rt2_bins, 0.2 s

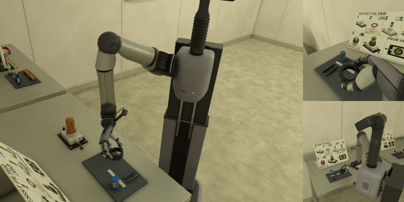R 404 -240 69, 23 65 -72, 94 -34 0, 53, tips 13 8 105, 20 74 105, 5 74 105, -8 34 48. Base. Camera 1086 56 776, -83 -20 -52, -27 96 7

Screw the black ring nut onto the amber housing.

0 128 128 131 128 128 128 134 128 128 128 128 128 128 128 128 128 128 128 128 128 128 128
